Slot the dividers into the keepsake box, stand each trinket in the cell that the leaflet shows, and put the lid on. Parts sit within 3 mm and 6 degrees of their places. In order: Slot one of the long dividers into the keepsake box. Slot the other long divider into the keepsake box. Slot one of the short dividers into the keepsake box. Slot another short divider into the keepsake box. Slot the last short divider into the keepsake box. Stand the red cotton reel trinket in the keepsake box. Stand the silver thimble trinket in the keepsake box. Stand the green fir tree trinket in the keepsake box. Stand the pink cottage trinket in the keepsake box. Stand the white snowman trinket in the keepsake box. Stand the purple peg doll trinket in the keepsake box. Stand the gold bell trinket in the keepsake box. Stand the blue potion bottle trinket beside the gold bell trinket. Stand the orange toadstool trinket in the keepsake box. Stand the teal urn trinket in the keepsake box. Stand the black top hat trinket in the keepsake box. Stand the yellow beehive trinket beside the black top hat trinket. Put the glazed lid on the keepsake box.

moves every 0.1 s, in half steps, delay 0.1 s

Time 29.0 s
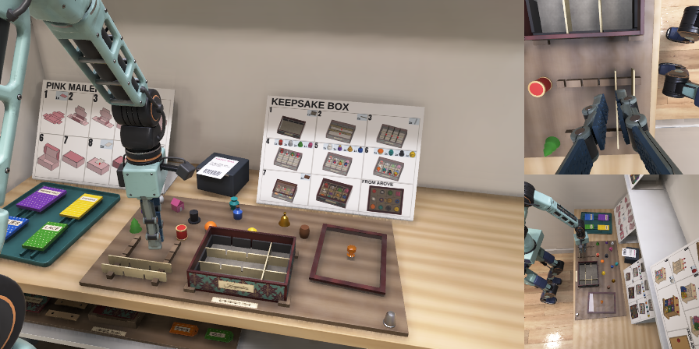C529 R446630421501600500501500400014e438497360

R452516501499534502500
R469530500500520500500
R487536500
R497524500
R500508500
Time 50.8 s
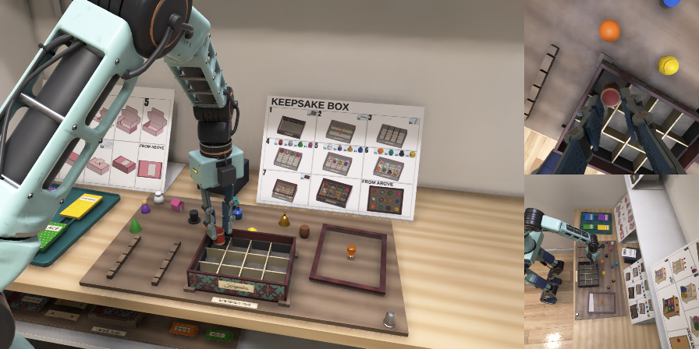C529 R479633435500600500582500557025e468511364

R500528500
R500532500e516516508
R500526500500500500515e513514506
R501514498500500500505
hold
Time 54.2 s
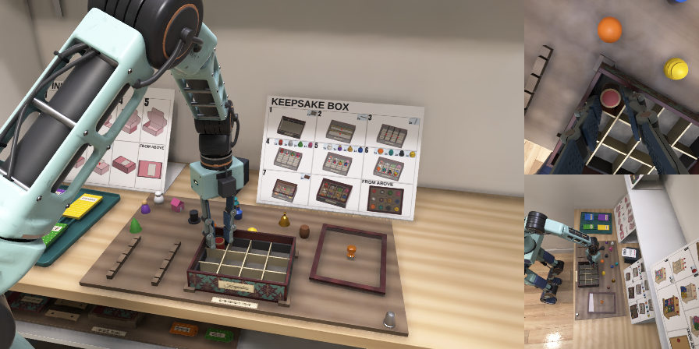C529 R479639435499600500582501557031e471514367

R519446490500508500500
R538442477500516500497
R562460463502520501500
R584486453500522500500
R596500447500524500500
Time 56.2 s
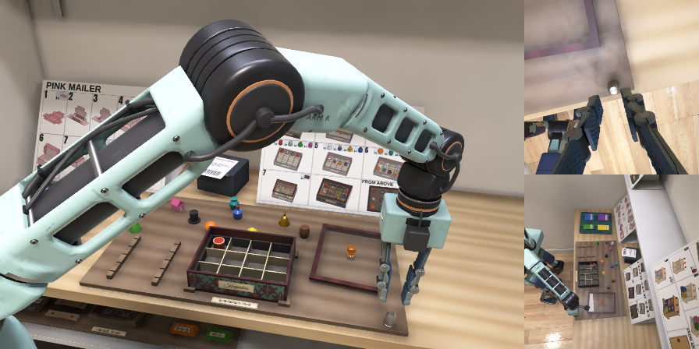C529 R563632387499600501598501482028e496526342

R500528500
hold
hold
hold
hold
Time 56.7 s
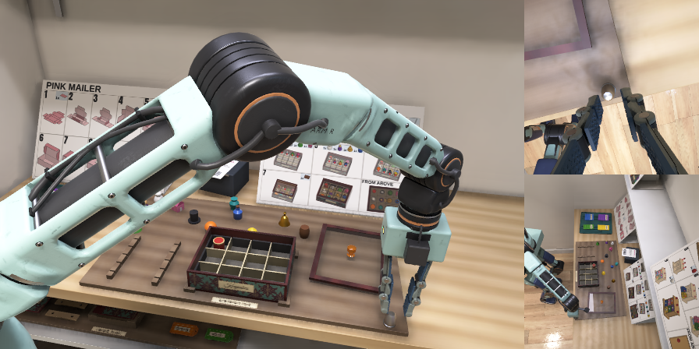C529 R564637387500600501598500482028e498528342

hold
R496504505
R492508506
R493514505
R499518502
R500520500
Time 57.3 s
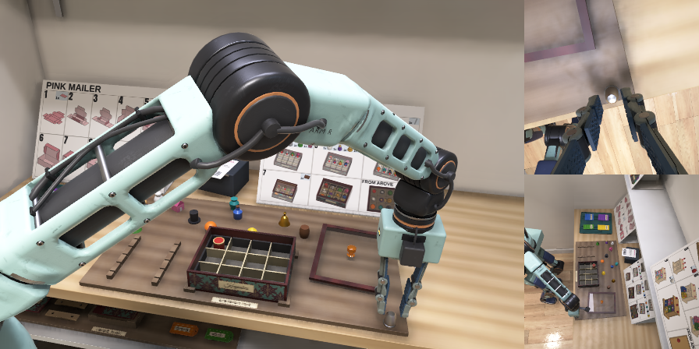C529 R563639388500600500598500482028e498529343

R499516502
R499510502
hold
hold
R500500500500500500484
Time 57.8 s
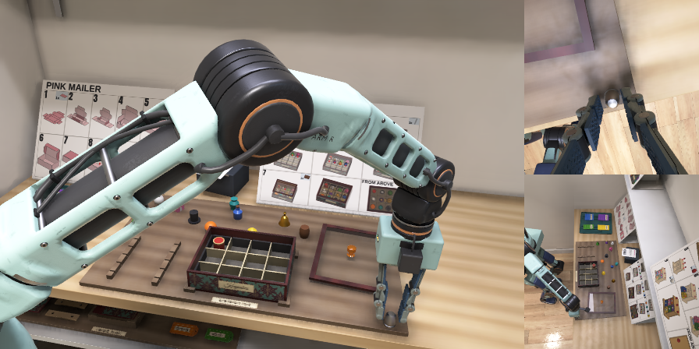C529 R563642388500600500598500482028e499530343

hold
hold
hold
hold
hold
R500484500
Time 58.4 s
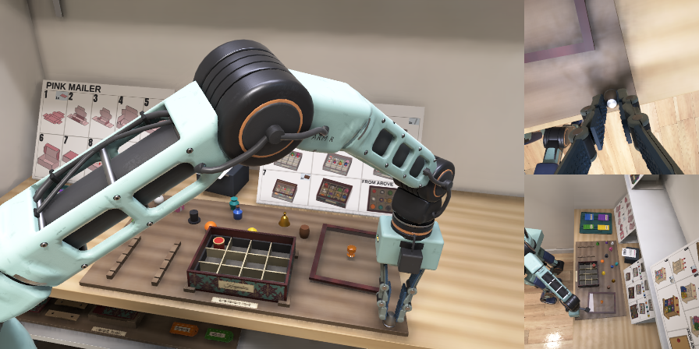C529 R563642388500600500598500482017e499530344

R500464500
R500440500
R495426503
R468436520e474464494
R438456540
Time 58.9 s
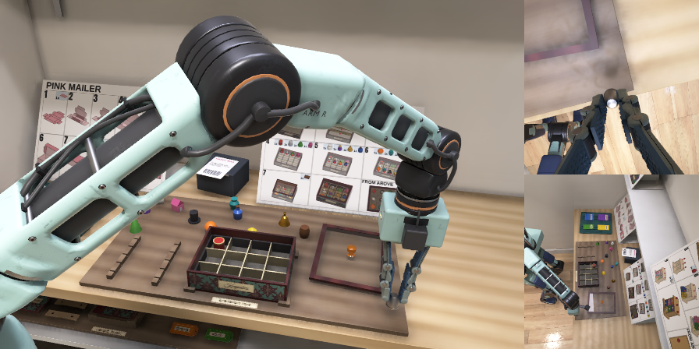C529 R562629388501600501598500482017e495525342

R421480551
R414494556
R413502555
R413502555
R413502555
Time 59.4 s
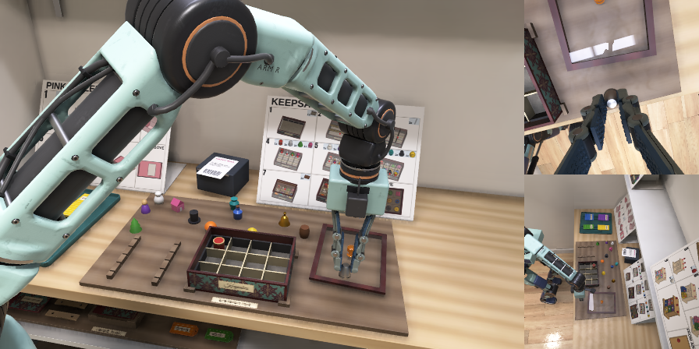C529 R540625402501600500598500482017e485515346

R413502555
R413500555
R413498555
R414498556
R414500556
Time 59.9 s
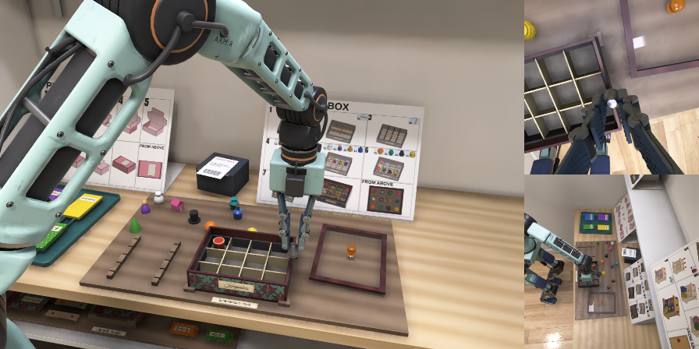C529 R516625417500600500598500482017e475510353

R414500556
R415502554e478498526
R421510551
R433522543
R458532528
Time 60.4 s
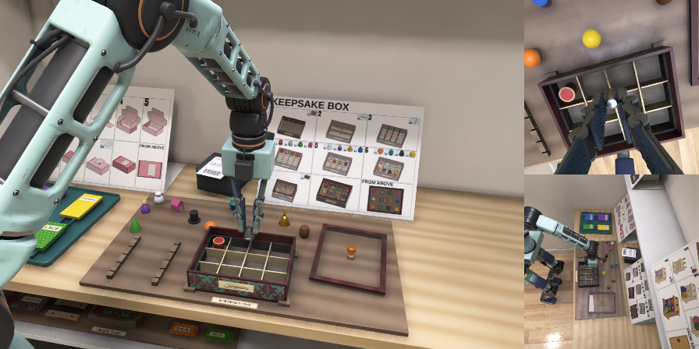C529 R494627432500600500598500482017e468509361

R485536508
R500526500
R501508498502500501500
R500500500
hold
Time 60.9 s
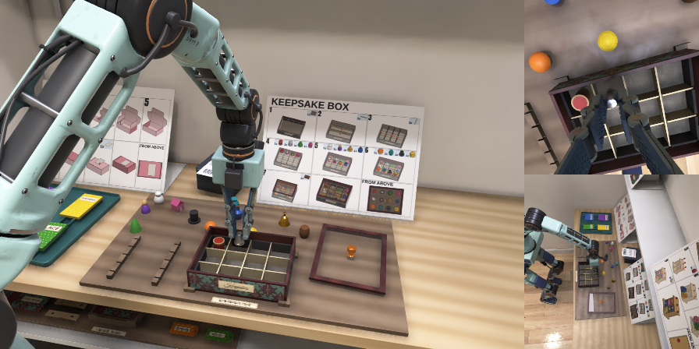C529 R490633434500600501598500482017e468512366

hold
R500508500
R500518500
R499528502
R499532502500498500500
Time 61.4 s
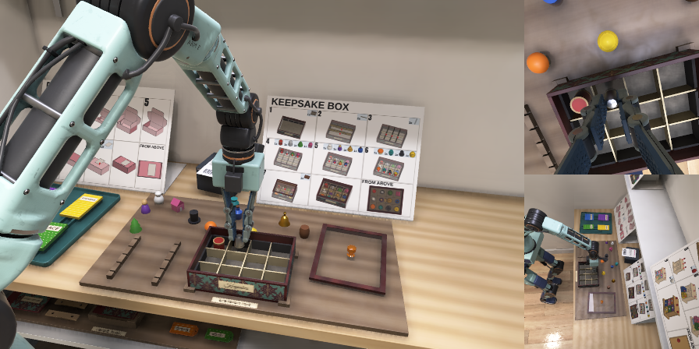C529 R490635434500600501598501482017e468512366

R500528500
R500520500500500500515
R498510499500500500504
hold
hold
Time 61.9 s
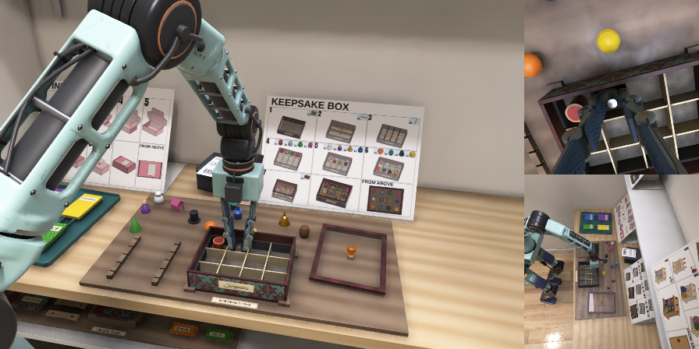C529 R490641434499600500598501483025e470515369

hold
hold
hold
hold
R500484503
